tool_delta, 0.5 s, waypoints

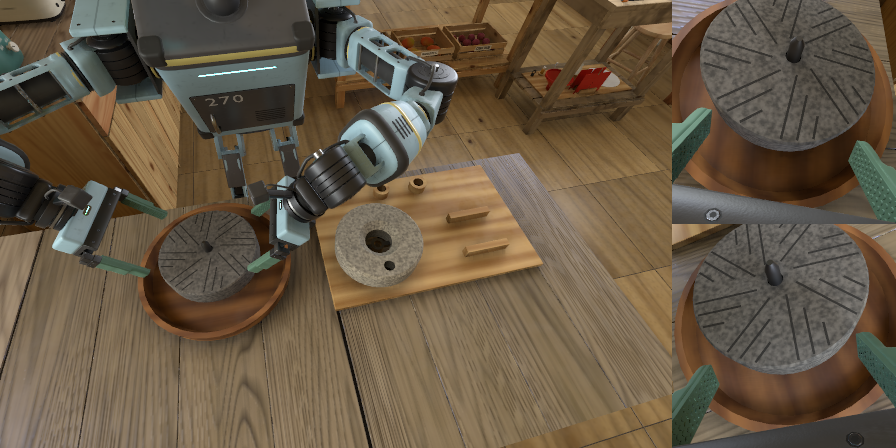R -320 511 288, 66 75 2, 4 0 -100, 110. L -129 511 300, -67 74 -6, -9 0 100, 110. Base. Camera 634, 3 84 54, 100 -3 0

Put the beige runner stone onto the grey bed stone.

R539498502 L486500461 B500500500
